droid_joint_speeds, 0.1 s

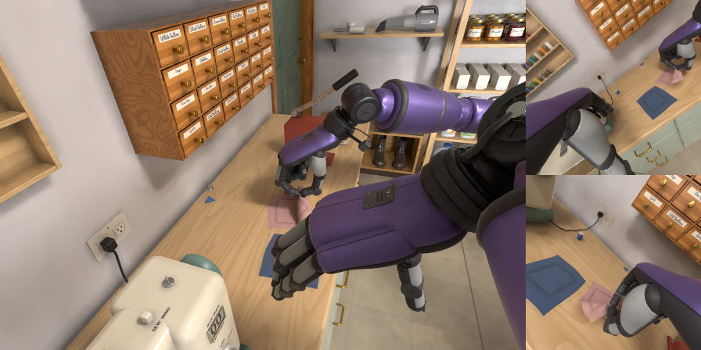R joints 82 42 -64 76 65 -66 17, 1003 -411 948, 3 1 -100, 97 23 3, 0, tips 30 69 194, 32 94 196, 11 79 110, -18 75 98, -39 73 89. L joints 99 13 -72 93 57 -99 72, 805 -16 1104, 0 0 -100, -100 0 0, 168, tips 26 19 216, 37 -182 218, 7 -183 219, -22 -184 213, -49 -181 180. Torso joints 383. Camera 796 311 1538, 35 -75 -56, -93 -37 -8

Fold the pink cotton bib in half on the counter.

[0.00, 0.01, 0.00, 0.01, 0.00, 0.00, 0.00, 1.00, 0.000, 0.000, 0.000, 0.000, 0.000, 0.000, 0.000, 0.000, 0.000, 0.000, 0.000, 0.000, 0.000, 0.000, 0.000, 0.00, 0.00, 0.00, 0.00, 0.00, 0.00, 0.00, 0.00, 0.000, 0.000, 0.000, 0.000, 0.000, 0.000, 0.000, 0.000, 0.000, 0.000, 0.000, 0.000, 0.000, 0.000, 0.000, 0.000]
